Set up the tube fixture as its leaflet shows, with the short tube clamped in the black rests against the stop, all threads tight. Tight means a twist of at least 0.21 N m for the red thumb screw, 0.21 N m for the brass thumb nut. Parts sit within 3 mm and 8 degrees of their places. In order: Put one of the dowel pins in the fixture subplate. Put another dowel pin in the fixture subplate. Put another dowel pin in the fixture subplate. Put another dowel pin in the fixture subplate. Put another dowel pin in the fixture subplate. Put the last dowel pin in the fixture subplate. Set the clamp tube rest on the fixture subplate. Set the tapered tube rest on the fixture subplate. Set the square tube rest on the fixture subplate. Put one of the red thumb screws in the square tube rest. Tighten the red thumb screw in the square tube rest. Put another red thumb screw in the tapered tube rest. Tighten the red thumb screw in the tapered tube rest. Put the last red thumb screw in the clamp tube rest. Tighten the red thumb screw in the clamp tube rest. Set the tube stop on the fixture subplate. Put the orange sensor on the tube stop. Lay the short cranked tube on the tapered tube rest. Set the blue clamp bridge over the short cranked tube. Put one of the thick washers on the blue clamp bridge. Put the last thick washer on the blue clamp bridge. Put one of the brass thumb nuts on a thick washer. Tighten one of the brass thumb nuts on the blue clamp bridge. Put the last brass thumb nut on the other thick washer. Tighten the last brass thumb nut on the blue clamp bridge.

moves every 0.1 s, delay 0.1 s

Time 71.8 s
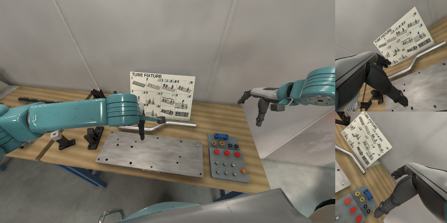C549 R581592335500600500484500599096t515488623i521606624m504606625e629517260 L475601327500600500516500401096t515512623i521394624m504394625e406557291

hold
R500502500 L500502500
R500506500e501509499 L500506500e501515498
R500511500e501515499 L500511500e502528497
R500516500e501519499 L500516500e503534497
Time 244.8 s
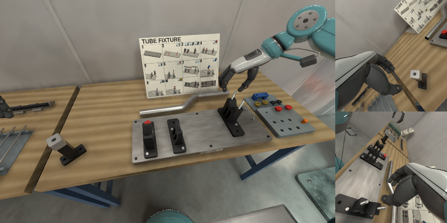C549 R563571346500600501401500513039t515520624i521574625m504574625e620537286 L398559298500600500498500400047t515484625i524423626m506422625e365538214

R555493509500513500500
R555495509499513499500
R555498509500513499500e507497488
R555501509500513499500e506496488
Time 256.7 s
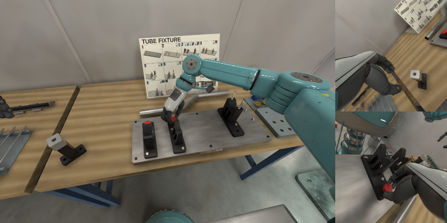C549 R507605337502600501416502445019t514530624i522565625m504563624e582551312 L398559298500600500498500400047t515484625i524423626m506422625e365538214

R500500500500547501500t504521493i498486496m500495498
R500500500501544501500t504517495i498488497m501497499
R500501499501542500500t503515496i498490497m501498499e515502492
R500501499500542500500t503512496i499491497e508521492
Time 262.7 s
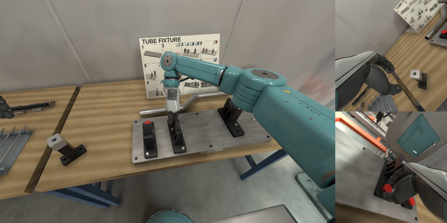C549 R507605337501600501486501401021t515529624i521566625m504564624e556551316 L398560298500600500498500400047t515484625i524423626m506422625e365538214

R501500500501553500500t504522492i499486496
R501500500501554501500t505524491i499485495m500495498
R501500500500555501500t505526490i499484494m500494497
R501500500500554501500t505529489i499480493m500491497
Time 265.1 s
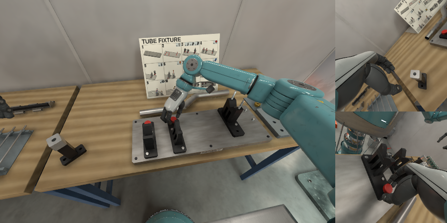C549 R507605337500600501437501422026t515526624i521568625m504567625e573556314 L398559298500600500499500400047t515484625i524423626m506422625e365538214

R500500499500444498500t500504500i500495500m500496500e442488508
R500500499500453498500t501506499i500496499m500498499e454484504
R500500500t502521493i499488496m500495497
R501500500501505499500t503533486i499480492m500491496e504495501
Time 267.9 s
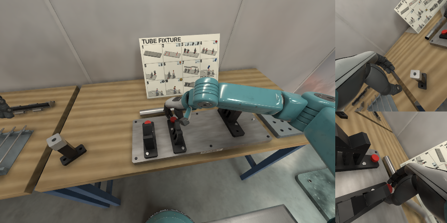C549 R507606337502600501426501567033t515523624i521571625m504571625e595560304 L398559298500600500498500400047t515484625i524423626m506422625e365538214

R500499501499452501500
R500499501499453501500
R499499501499452500500
R499499501500450500500
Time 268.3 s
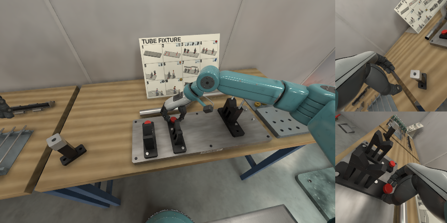C549 R507606337502600500400502502033t515523624i521571625m504571625e595556306 L398559298500600500499500400047t515484625i524423626m506422625e365538214

R499500500500447500500
R500500499499445500500t500504500i500496500m501497500
R500500500499444499500t500505500i500495500m501495500
R500500500500444499500t500505500i500495500e444489512
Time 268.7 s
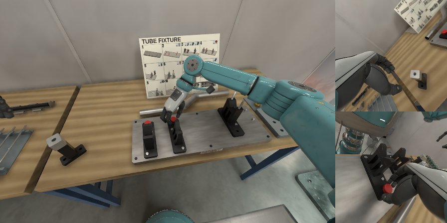C549 R507605337501600501428501430029t515524624i521569625m504569625e579557312 L398559298500600500499500400047t515484625i524423626m506422625e365538214

R500500500500444499500t500504500i501500500m500495500
R500500500500452499500t500505499i500496499m500499500e453485504
R500500500500475498500t501519494i499486496m500495498
R500500500501502498500t503532487i499479492m500492496
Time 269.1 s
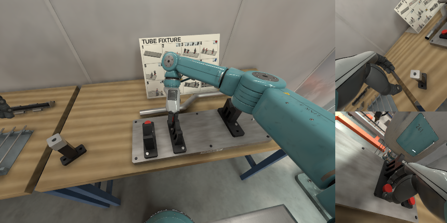C549 R507605337500600500493500400023t516528624i521566625m504565625e557552316 L398560298500600500499500400047t515484625i524423626m506422625e365538214

R501500500502528499500i499479492m500492496e527501501
R501500500501546500500t502525491i499483494m500493497
R500500500501553500500t503521493i499485496m500495499
R500500500501554501500i499485495
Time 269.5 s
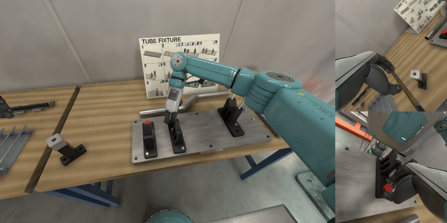C549 R507605337502600501449501414019t514530624i521565625m504564624e566552315 L398559298500600500499500400047t515484625i524423626m506422625e365538214

R500500500501554501500t504522492
R500500500500553501500t503521493
R500500501500550501500t503518494i499487496m501496498e538494486
R500500501501547501500t503517495i499489497m501497499
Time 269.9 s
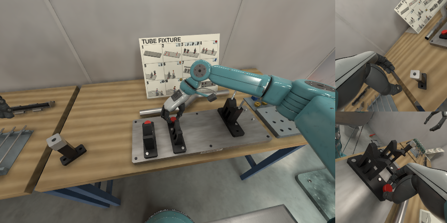C549 R507606337502600501403502476019t515529624i522565625m504563625e587555310 L398559298500600500498500400047t515484625i524423626m506422625e365538214

R500500500501546501500t503515496
R500500500500545501500m500497499e513512490
R500501500500546501500t502515496i499490497e503528491
R500501500500549500500t503515496
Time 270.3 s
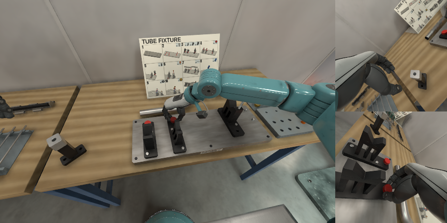C549 R507605337502600501409501542020t515529624i522565625m504564625e597554305 L398559298500600500498500400047t515484625i524423626m506422625e365538214

R500500501501543500500t502508498i499495498m500498499
R500500501501527501500t500501500i500499500m500499500
R500500501500502500500t500499500i500501500m500501500
R500501500499473499500t500499500i500501500m500502500
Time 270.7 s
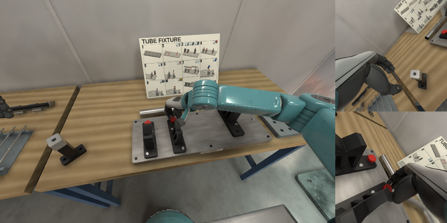C549 R507605337500600501440499580022t514527624i522566625m504564625e594562304 L398559298500600500499500400047t515484625i524423626m506422625e365538214

R501502500499455499500t500498500i500502500m500503500e511484499
R501500501499451500500t500498500i500503500m500503500
R500499501499452500500t500496500i500505500m500504500
R500500501499452500500m500504500
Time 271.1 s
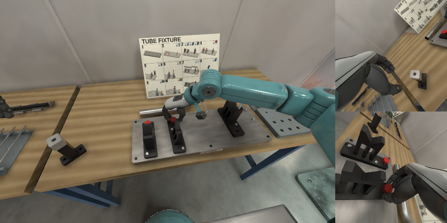C549 R507605337502600501402502521029t515525625i522569625m504568625e595556305 L398559298500600500498500400047t515484625i524423626m506422625e365538214

R500500500499452500500i499501500
R499500500500450500500
R499500500500446500500t501502500i499500500
R499500500499444500500t501506500i500495500m500496500
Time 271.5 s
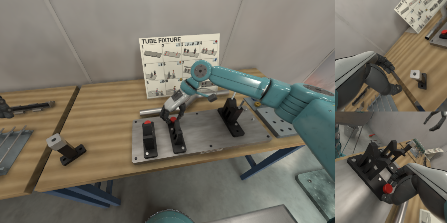C549 R507606337501600501414501449033t515523624i521571625m504571625e582557311 L398559298500600500499500400047t515484625i524423626m506422625e365538214

R500500500499444499500e445490514
R500500500500444499500t500505500i500495500m500496500
R500499500500444499500t499500500i500496500m500496500e444484507
R500500500500460498500t501514496i500490497m500497499
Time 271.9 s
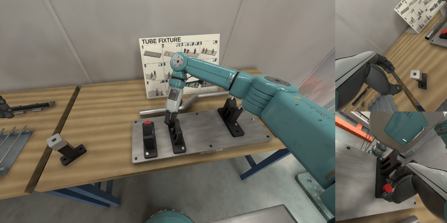C549 R507606337500600500470500405024t516527625i521567626m504566625e565555315 L398559298500600500499500400047t515484625i524423626m506422625e365538214

R500500500501485498500t502529489i499483494m500493497e485491501
R501500500501513499500t503533486i499480492m500492496
R501500500501537500500t503529488i499482493m500494497
R500500500501550500500t504528489i499481493m501493498
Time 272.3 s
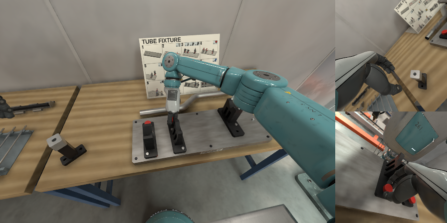C549 R507606337501600500478501402019t514530624i521565625m504563624e558552316 L398560298500600500498500400047t515484625i524423626m506422625e365538214

R500500500501554500500t504526490i499482494m501494498
R500499500501554500500t504524492i499484495m501495499
R500500500501554501500t504519494i499487496m500496499e550501486
R500500500500552501500
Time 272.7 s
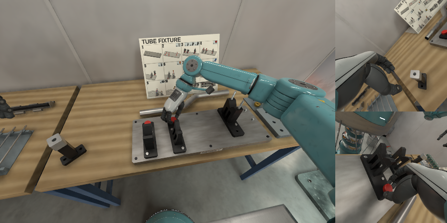C549 R507606337502600501415503447019t514530624i522565625m504564624e579556312 L398560298500600500498500400047t515484625i524423626m506422625e365538214

R500500500500549501500t503517495i499488497m500497499
R500500500500547501500t503515495i499489497m500498499
R500500500500545501500i499490497e518501490
R499500499500545501500t503515496e509518490
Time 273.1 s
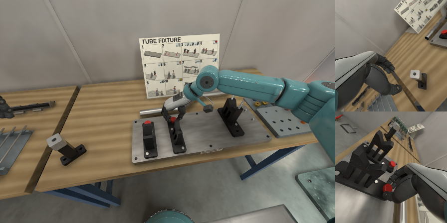C549 R507606337502600501401502517020t515530624i522566625m504564624e594554306 L398559298500600500498500400047t515484625i524423626m506422625e365538214

R499500500501547501500t503517495i498489496e499527493
R500500501501549500500t503515496i499490497
R500499501501537500500t501506499i500496499m500499500
R500500501501520500500t500499500i501500500m500501500
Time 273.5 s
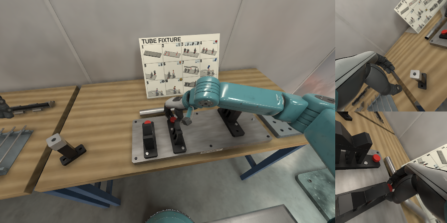C549 R507605337501600501433500575020t515529624i521566625m504564624e595561304 L398559298500600500499500400047t515484625i524423626m506422625e365538214

R500500501500508500500t500499500i500501500
Rt500499500i500502500m500502500
Rt500499500i500503500m500503500
Rt501497499i500504500m500504500
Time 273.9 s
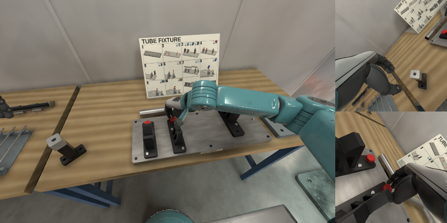C549 R507605337501600501443500582025t514527624i522567625m504565624e593563304 L398559298500600500499500400047t515484625i524423626m506422625e365538214

Rt501497499i500502500
R500500500500498500500i500501500
R500500500500482500500t500498500m500501500
R500501499499461499500t500499501i499501500m500501501
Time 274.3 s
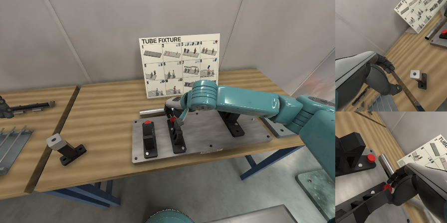C549 R507605337501600501439500579031t515524624i522570625m504569624e593563304 L398559298500600500498500400047t515484625i524423626m506422625e365538214

R501501500499452499500m500502501e509481501
R500500501499452500500
R499498501499453501500
R499499501499452501500
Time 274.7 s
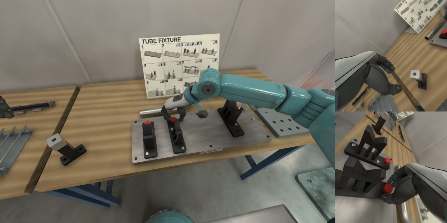C549 R507606337502600500403502523033t515523625i521571625m504571625e596557304 L398559298500600500499500400047t515484625i524423626m506422625e365538214

R500499501500451500500
R500500500500448500500
R500500500499445500500t500504500i500498500m500497500
R499500499499444499500t500506500i500496500m500495500
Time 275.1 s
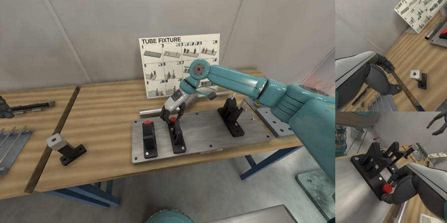C549 R507606337501600501413501451033t515523625i521571625m504571625e585558310 L398559298500600500499500400047t515484625i524423626m506422625e365538214

R499500499500443499500i500496500e444489513
R500500500500443499500t500504500i500496500m500495500
R500500500500448499500t500501500i500498500m500499500e449482506
R500500500500470498500t501514496i500492498m501497499
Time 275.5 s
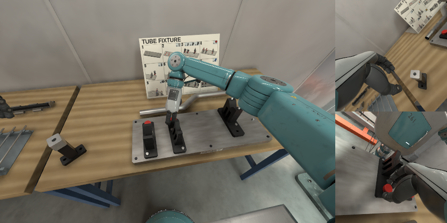C549 R507606337500600500487500401023t515527625i521567625m504565625e557553316 L398559298500600500499500400047t515484625i524423626m506422625e365538214

R500500500501496498500t503527490i499484495m501493497
R501500500501524499500t503529489i499483494m501492497
R501500500501544500500t502525491i499485495m500494498e544505498
R501500499501552500500t503525491i499483495m500493498
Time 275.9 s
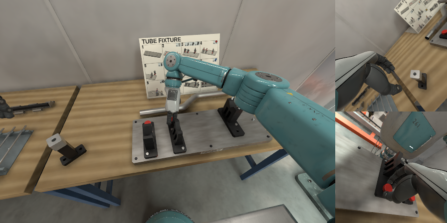C549 R507606337501600501471501404019t515530624i521566625m504563624e559552316 L398559298500600500499500400047t515484625i524423626m506422625e365538214

R501500499501554500500t503523492i499485495
R500500500500555500500t503521493i499487496m500494498
R500500500500554501500t503518494i499489496m500496498
R500500500501552501500t503516495i499490497
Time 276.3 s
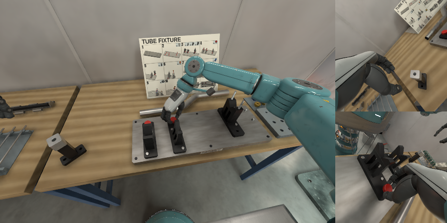C549 R507606337502600500407502463019t515530624i521566625m504563625e586555310 L398559298500600500498500400047t515484625i524423626m506422625e365538214

R500500500501550501500t502514496i500492498m500498499
R500500500501548501500t502515496i500490498
R500500499500545501500t502516495i499490497m501497499e514509490
R499500499500546501500e504526490
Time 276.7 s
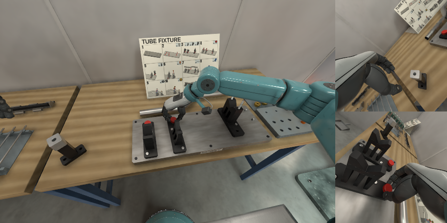C549 R507606337502600501403502525020t515530624i522566625m504563624e595554306 L398559298500600500498500400047t515484625i524423626m506422625e365538214

R499500500500549501500
R500500501501544501500t502509498i500494499m500498500
R499500501501528500500t500502500i500499500m500499500
R499500501500505500500t500499500i500501500m500501500
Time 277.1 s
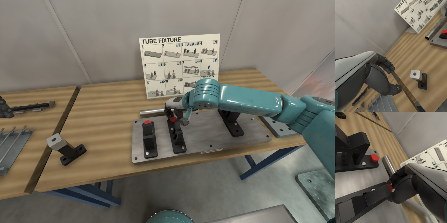C549 R507606337501600501439500579021t514528625i522566625m504563625e593563304 L398559298500600500499500400047t515484625i524423626m506422625e365538214

R500501500499476499500t500499500i500502500m500502500
R501501500499456498500t501499500i500503500m500503500
R501500501499451499500t500498500i500503500m500503500e505484503
R500500501499452500500t500496500i500504500m500505500
